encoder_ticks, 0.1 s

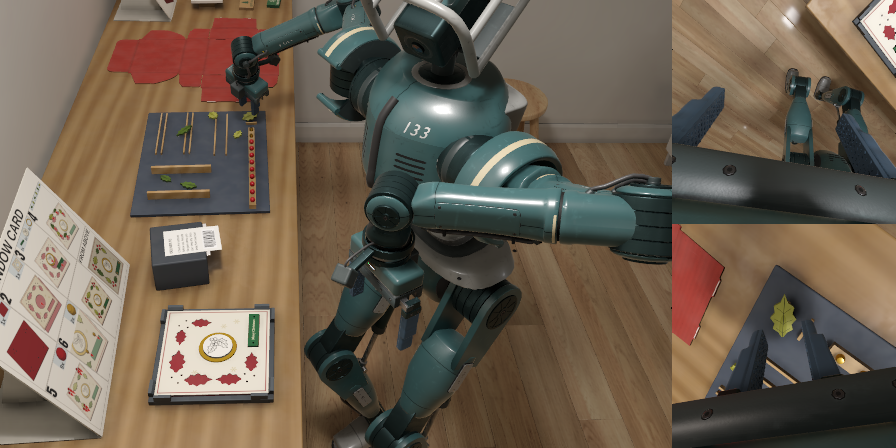R joints 90 129 -116 97 -116 65 -39, 50 -704 61, -18 -31 -93, -32 92 -24, 35. L joints -19 123 35 129 -58 80 -129, 323 263 309, 0 0 -100, 0 -100 0, 110. Torso joints 421. Base. Camera 784 812 1084, -43 -63 -65, -84 53 4
3068,3516,729,3149,725,2790,1605,35,1835,3447,2441,3511,1386,2956,580,110,421,0,0,2048

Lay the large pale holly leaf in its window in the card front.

3081,3510,696,3131,710,2764,1631,35,1834,3448,2440,3511,1385,2955,580,110,422,0,0,2048
